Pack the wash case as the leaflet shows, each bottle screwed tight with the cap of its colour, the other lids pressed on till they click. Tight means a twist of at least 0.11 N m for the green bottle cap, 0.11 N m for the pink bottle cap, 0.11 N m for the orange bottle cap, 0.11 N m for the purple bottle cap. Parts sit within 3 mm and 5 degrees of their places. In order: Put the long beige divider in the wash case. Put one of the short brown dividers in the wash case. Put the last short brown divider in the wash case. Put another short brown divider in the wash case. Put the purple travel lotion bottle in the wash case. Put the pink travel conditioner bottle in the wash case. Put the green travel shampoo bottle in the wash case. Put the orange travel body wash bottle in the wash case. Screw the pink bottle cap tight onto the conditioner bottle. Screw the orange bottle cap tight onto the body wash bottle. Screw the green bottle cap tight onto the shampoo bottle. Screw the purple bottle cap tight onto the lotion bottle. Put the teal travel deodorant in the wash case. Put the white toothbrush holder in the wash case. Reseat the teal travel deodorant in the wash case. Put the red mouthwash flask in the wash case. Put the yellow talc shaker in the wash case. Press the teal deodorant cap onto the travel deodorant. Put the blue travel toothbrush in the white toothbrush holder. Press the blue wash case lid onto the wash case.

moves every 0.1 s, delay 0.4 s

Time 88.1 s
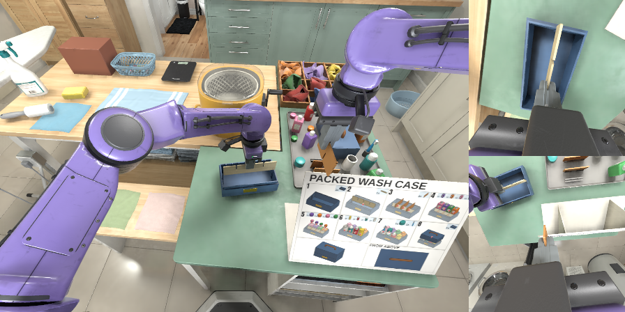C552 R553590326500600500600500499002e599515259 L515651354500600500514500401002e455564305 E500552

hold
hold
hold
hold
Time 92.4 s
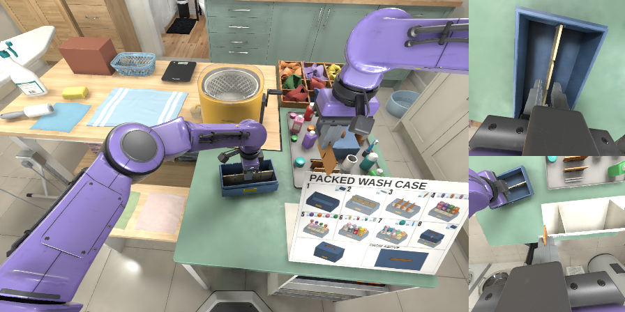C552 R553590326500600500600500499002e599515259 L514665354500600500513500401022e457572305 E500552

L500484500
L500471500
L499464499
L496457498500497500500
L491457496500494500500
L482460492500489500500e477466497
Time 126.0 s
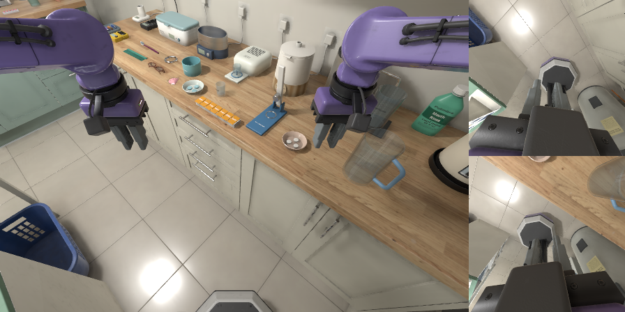C552 R552590327501600500600499500022e597515260 L447591326500600500600500500022e406513256 E500552

B547504581
B545504579
B543504576
B542504571
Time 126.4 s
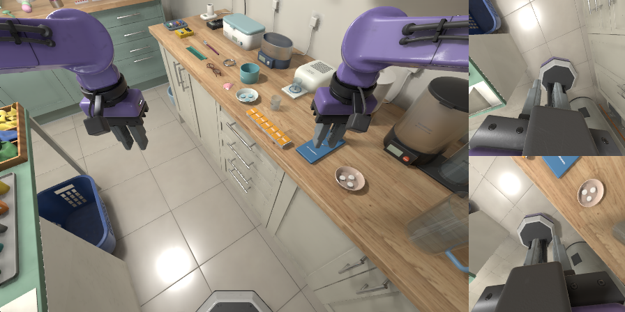C552 R552590327501600500600499500022e597515260 L447591326500600500600500500022e406513256 E500552

B540503567
B537503563
B534503559
B532503555
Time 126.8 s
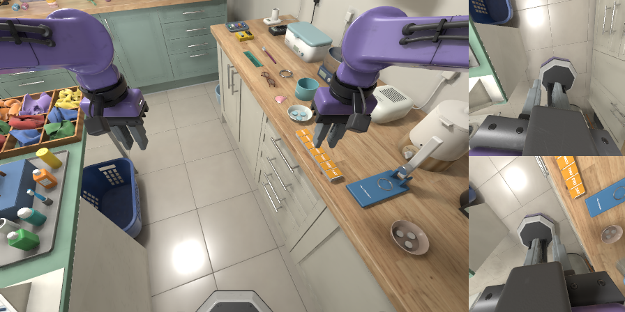C552 R552590327501600500600499500022e597515260 L447591326500600500600500500022e406513256 E500552

R500499498 L500499499 B529502548
B525502543
B522502538
B519502533
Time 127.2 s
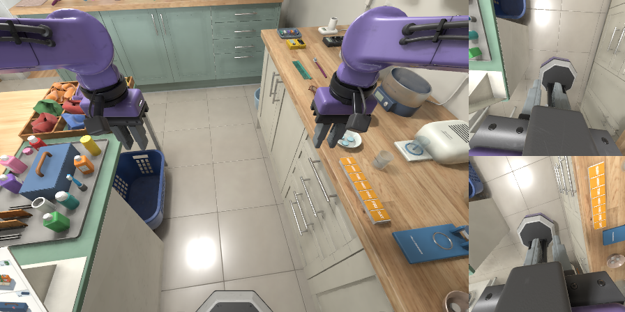C552 R552590327501600500600499500022e598515260 L447591326500600500600500500022e406513256 E500552

L501500499 B515501525
R501500499 B512501519
B508501515
B504501509
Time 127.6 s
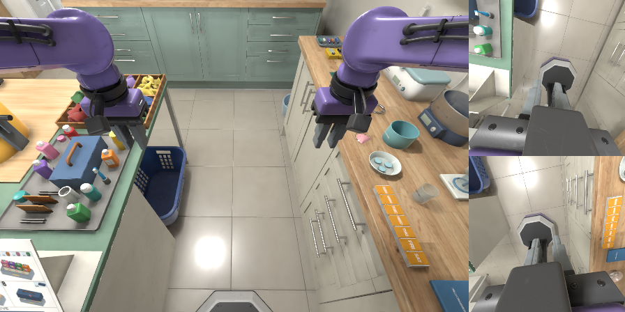C552 R552590327501600500600499500022e598515259 L447591326500600500600500500022e406513256 E500552

L501499499 B504501504
R501499498 B514501502
B529501501
B543501496
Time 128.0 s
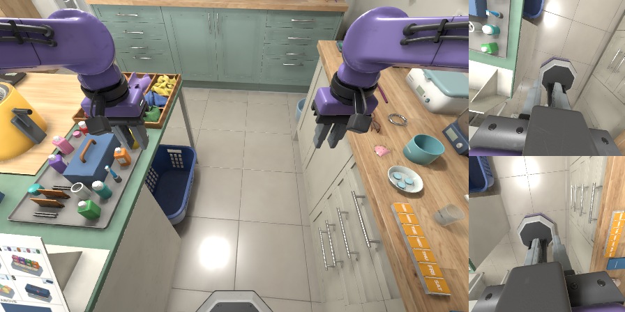C552 R553590327501600500600499500022e598515259 L447591326500600500600500500022e407513256 E500552

B552500492
B556500491
B555499492
B548499493
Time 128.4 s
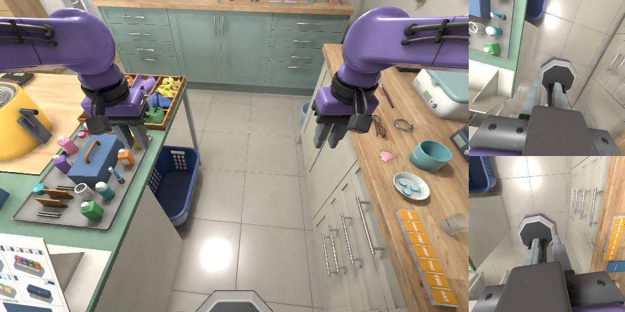C551 R553589328501600501600499500022e598515263 L447590327500600501600500500022e406513260 E500552

B535499494
B520499495
hold
hold
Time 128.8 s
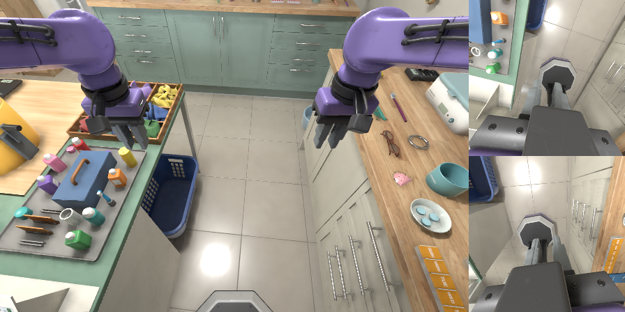C552 R553590327501600499600499500022e598515258 L447591326500600500600500500022e406513256 E500552

hold
hold
hold
hold
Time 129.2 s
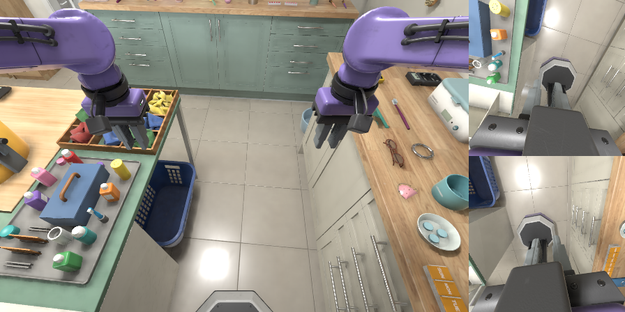C552 R553590327501600499600499500022e598515258 L447591326500600500600500500022e407513256 E500552

hold
hold
hold
hold
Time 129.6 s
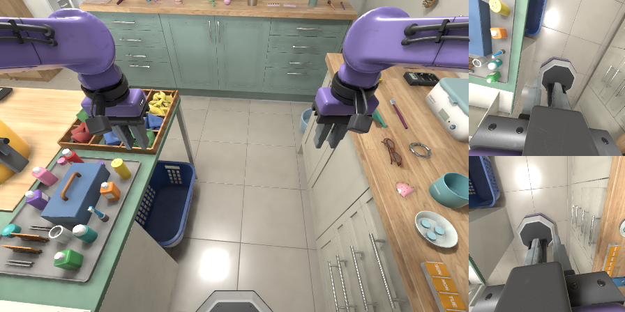C552 R553590327501600500600499500022e598515260 L447591327500600500600500500022e407513257 E500552

hold
hold
B501500500
B506500502
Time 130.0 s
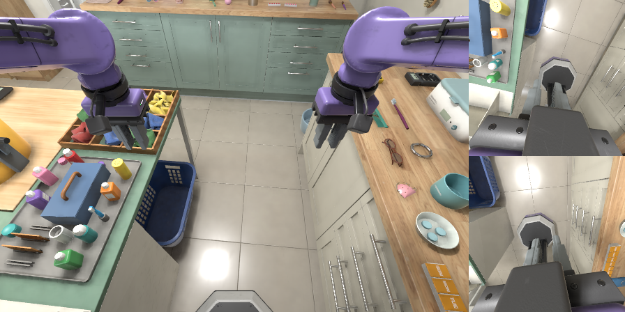C552 R553590327501600500600499500022e598515260 L447591327500600500600500500022e406513257 E500552

B515500505
B526500509
B537500513
B547501517
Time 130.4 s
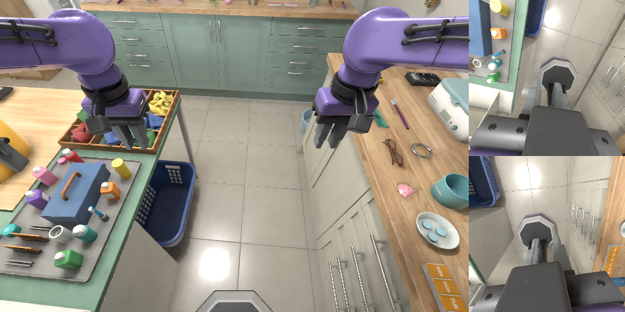C552 R553590327501600500600499500022e598515260 L447591327500600500600500500022e407513257 E500552

B555501519
B561501520
B565501520
B568502523
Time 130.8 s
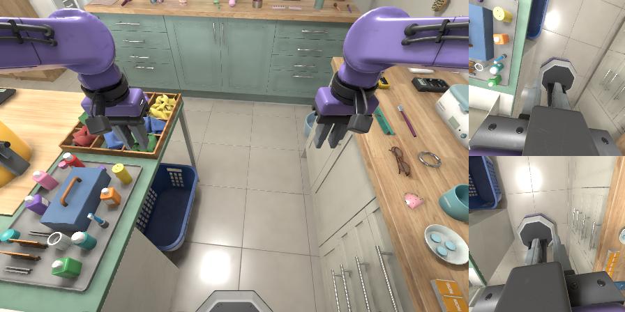C551 R553590327501600500600499500022e598515261 L447590327500600501600500500022e406513258 E500552

B569502523
R499500501 B568501521
B564501518
B558501519
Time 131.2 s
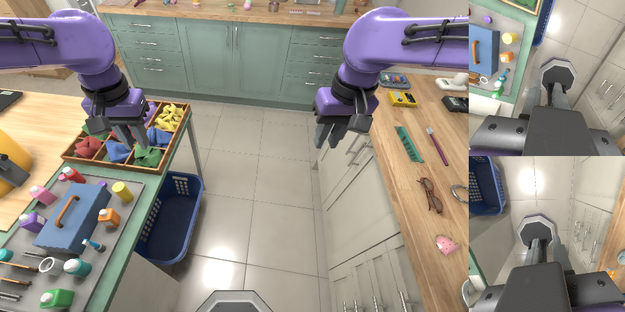C552 R553590327501600500600499500022e598515260 L447591327500600500600500500022e406513257 E500552

B551501517
B543501514
B533501511
B522500506
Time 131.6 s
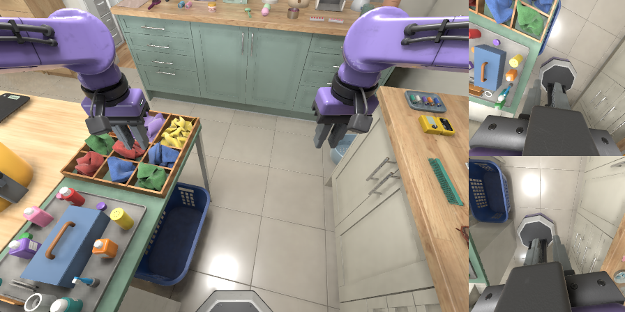C552 R553590327501600500600499500022e598515259 L447591326500600500600500500022e407513256 E500552

B511500502
B503500503
B500500508
B499500516
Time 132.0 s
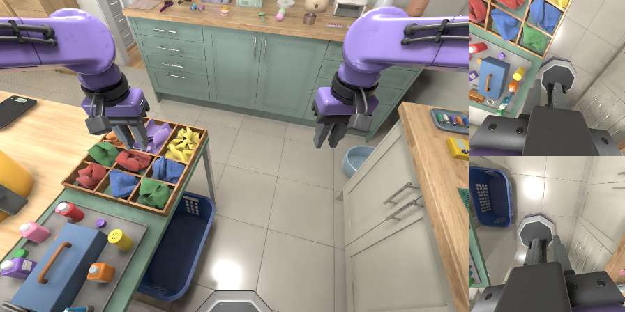C552 R553590327501600500600499500022e598515259 L447591326500600500600500500022e407513256 E500552

B500500524
L498501502 B500500532
B500500539
R499500500 L499500499 B500500545
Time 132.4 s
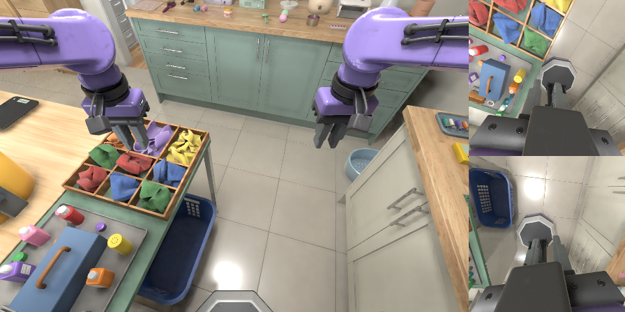C552 R553590327501600500600499500022e598515260 L447591327500600500600500500022e406513257 E500552

B500500551
B500500557
L499500500 B500500563
B500500568
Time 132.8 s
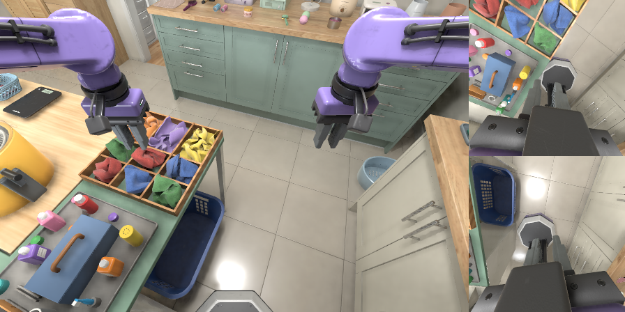C552 R553590327501600500600499500022e598515259 L447591326500600500600500500022e406513256 E500552

R499500500 L499500500 B500500573
B500500577
B500500580
B500500582
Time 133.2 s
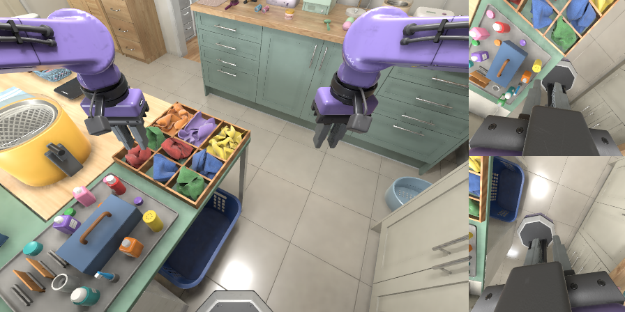C552 R552590327501600500600499500022e598515260 L447591327500600500600500500022e406513257 E500552

B500500584
R500500500 B500500586
B500500587
B500500586
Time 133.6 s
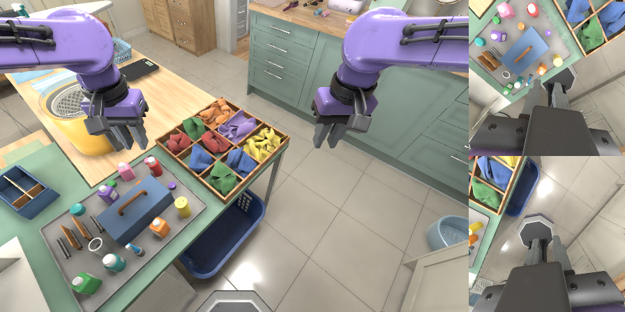C552 R552590327501600500600499500022e598515260 L447591326500600500600500500022e406513257 E500552

B500500585
B500500584
B500500582
B500500579
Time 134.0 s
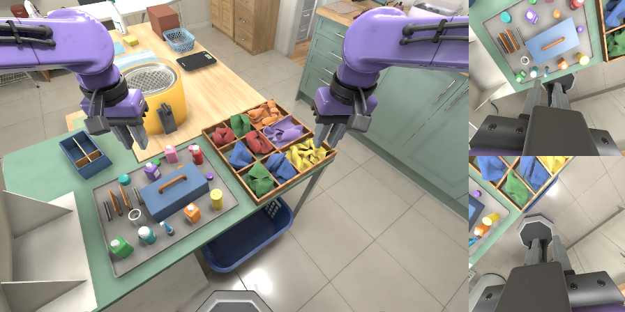C552 R552590327501600500600499500022e598515260 L447591326500600500600500500022e406513256 E500552

B500500575
B500500571
B500500566
B500500560
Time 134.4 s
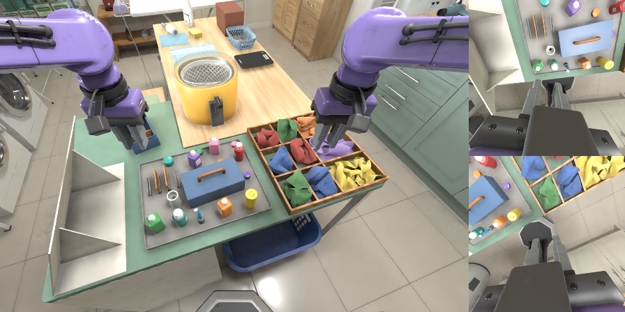C552 R552590327501600500600499500022e598515260 L447591326500600500600500500022e406513257 E500552

B500500554
B500500549
B500500542
R501500500 L501500500 B500500535
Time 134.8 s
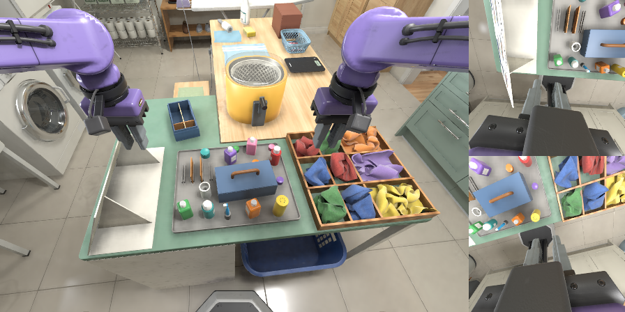C552 R552590327501600500600499500022e598515260 L447591326500600500600500500022e406513257 E500552

B500500528
B500500521
R501500499 B500500512
R502500499 L501500500 B500500505
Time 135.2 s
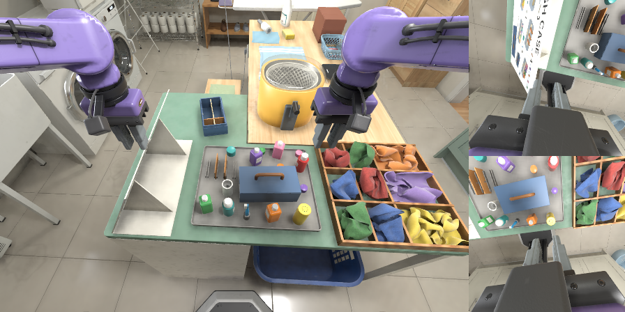C552 R552590327501600500600499500022e598515260 L447591326500600500600500500022e406513257 E500552

hold
hold
hold
hold
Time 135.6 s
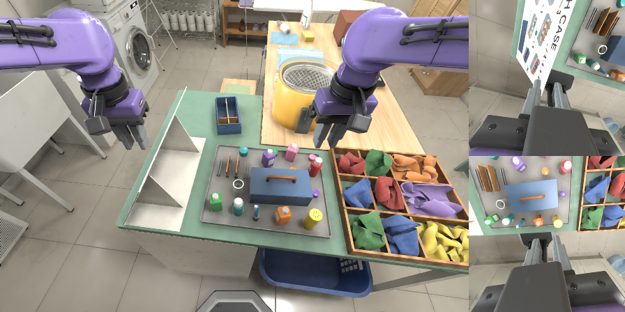C552 R553590327501600500600499500022e598515260 L447591327500600500600500500022e407513257 E500552

L500500500
hold
hold
L506501504500500500504
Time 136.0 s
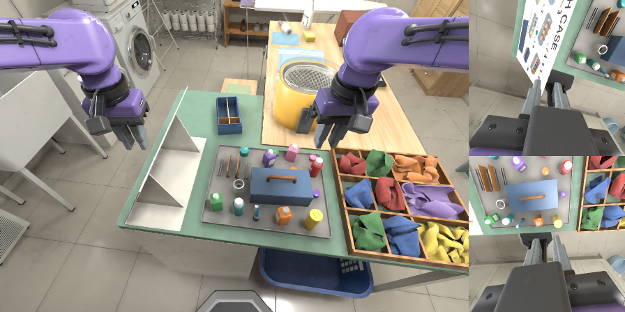C552 R553590327501600500600499500022e598515260 L447591327500600500600500500022e406513257 E500552

L513502508500501500500
L522504515500502500500
L529505521500503500500
L536506526500503500500
L540506529500503500500
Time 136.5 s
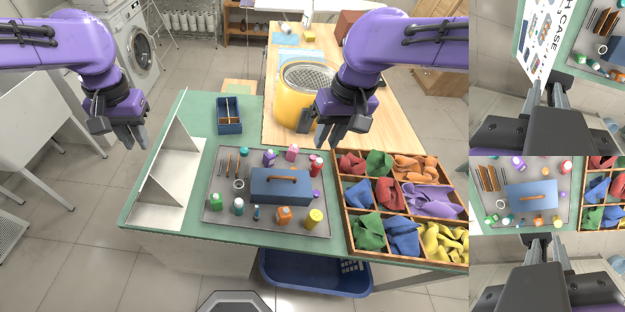C552 R553590327501600500600499500022e598515260 L448591327500600500600500500022e407513257 E500552

L543505531500503500500e533509535
L544505530501504499500
L544505530501504499500
L544506530501504499500
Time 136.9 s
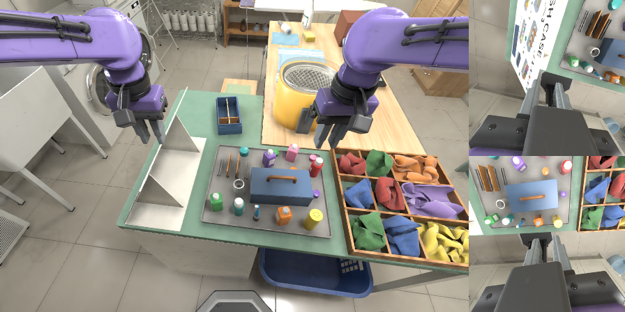C552 R553590327501600500600499500022e598515260 L457592333500600500600500497026e414513265 E500552

L544507531501504500500
L544508531501504500500
L541513530
L536518528500503499500
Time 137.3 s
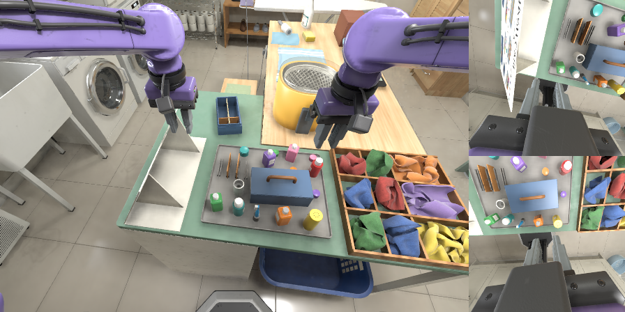C552 R553590327501600500600499500022e598515260 L471594343500600500600500493026e426516277 E500552

L526529526
L517538523
L511545522e514533521
L508547521e513534519
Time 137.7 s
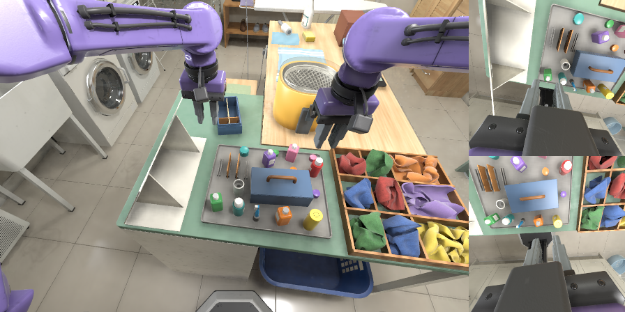C552 R553590327501600500600499500022e598515260 L486597354499600500599501489026e440523287 E500552

L507549521e513537518
L507550520e515539516
L507551519e515542514
L507552517e516543512
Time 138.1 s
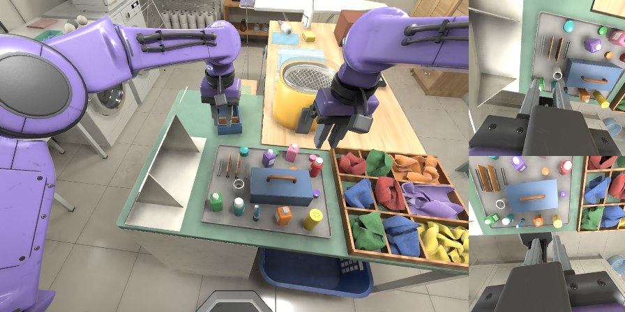C552 R553590327501600500600499500022e598515260 L494609362500600499599500487026e448534295 E500552

L504553512e513541509
L502553507e509537507
L500550503
L499544501
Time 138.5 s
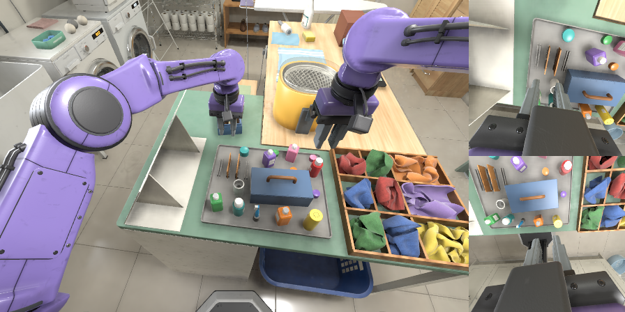C552 R553590327501600500600499500022e598515260 L497626369500600499599500487026e454548301 E500552

L498536500
L498527500
L498516501
hold
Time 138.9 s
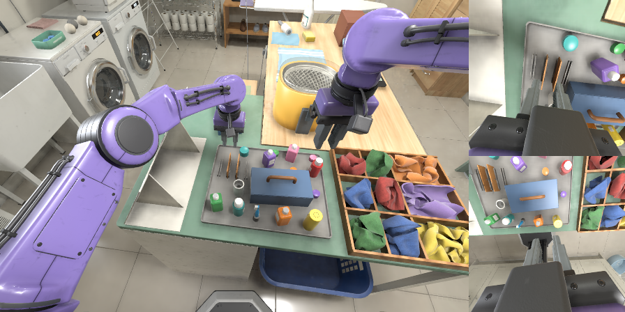C552 R553590327501600500600499500022e598515260 L498644372500600499599500487026e458562304 E500552

hold
hold
L500505500
L499513501501500500500
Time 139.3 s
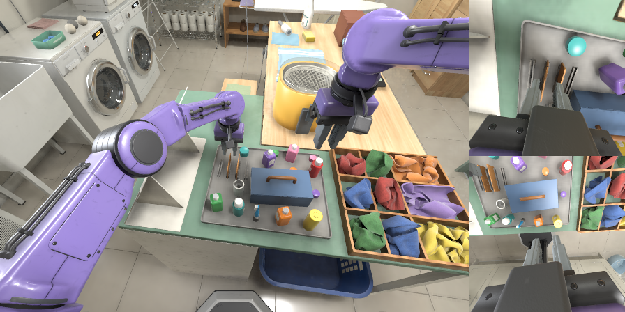C552 R553591327501600500600499500022e598515260 L498654372500600499599500487026e459569304 E500552

L499523501
L498529501
L498528500
L498523500501500501500
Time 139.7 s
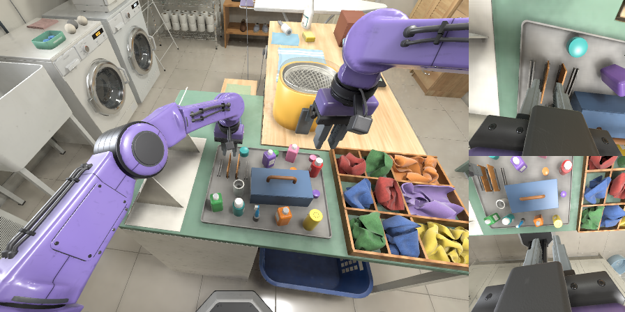C552 R553590327501600500600499500022e598515260 L497656372500600500599500487026e459569305 E500552

L499514500
hold
hold
hold
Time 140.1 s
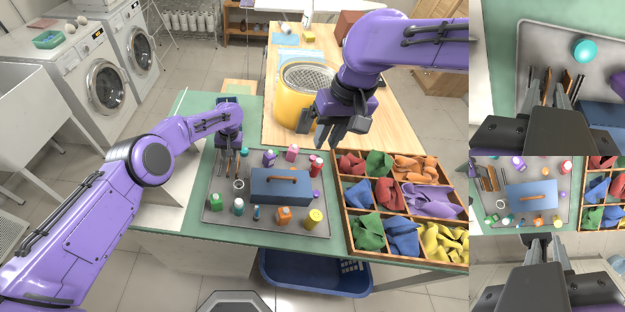C552 R553590327501600500600499500022e598515260 L497665372500600500599500487026e460576304 E500552

L500500500500500500474
hold
hold
hold
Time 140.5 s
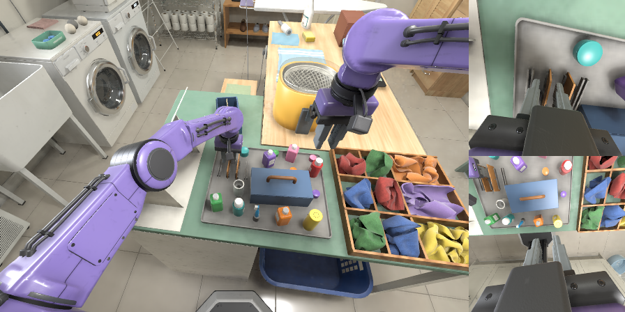C552 R553590327501600500600499500022e598515260 L497667373499600501599501487026e461579304 E500552

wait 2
R500500500500500500504 L499493501
L500484501
L500472501
L500464501
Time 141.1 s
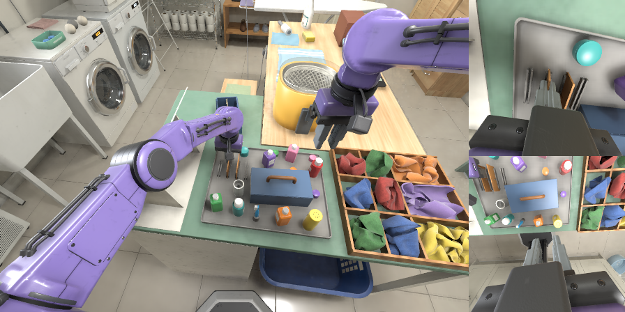C552 R553590327501600500600499500022e598515260 L497667373500600501599501487002e461579304 E500552

L500456499
L500450497
L499447493
L497446489e485456495
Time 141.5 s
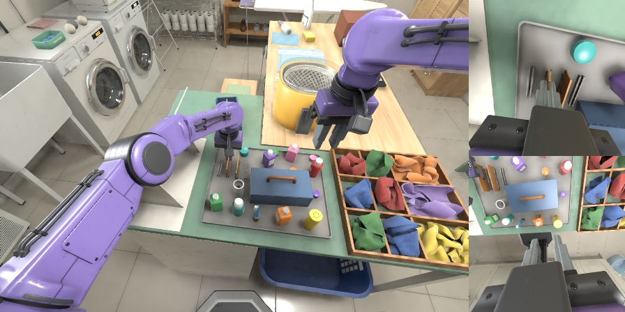C552 R553591327501600500600499500026e598515260 L497662373499600501599501487002e460575304 E500552

L497447487
L497447487
L498446488
L499447489
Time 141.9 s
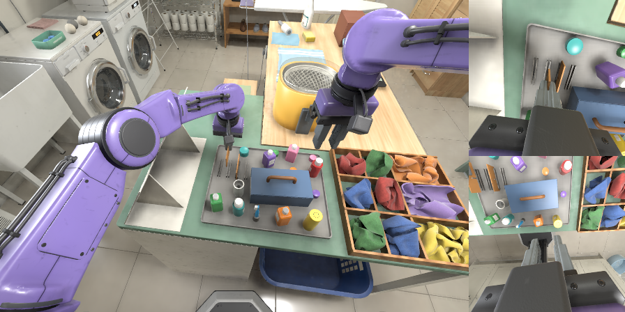C552 R553591327501600500600499500026e598515260 L497645372499600502599501487002e458561304 E500552

L499447488
L497448487
L491453485
L485460481499499500500
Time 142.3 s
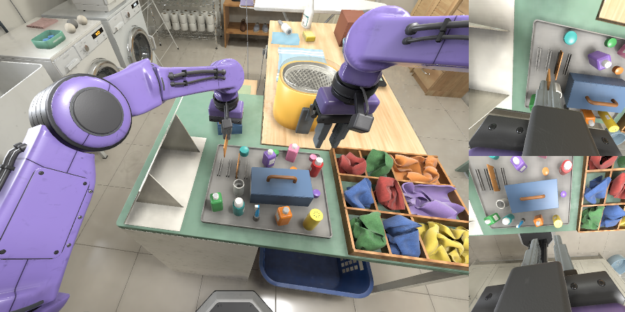C552 R553590327501600500600499500026e598515260 L496623367500600502599501487002e452543299 E500552

L475470477499498500500e471469482
R498500500 L467479473499497500500
R494503504 L461485470499497500500
R488506509500501500500 L457487469499497500500
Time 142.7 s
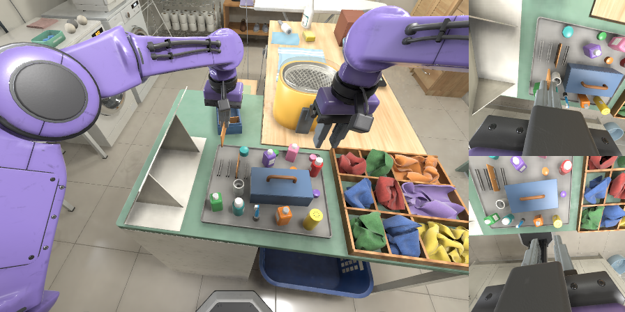C552 R553590327501600500600499500026e598515260 L494609363499600502599501487002e450535295 E500552

R481510516500502500500 L457487469499497500500
R475513522500503500500 L458487469498497500500
R470517528500503500500 L457487468498497500500
R465520532501504500500 L457488468499497500500e463487467
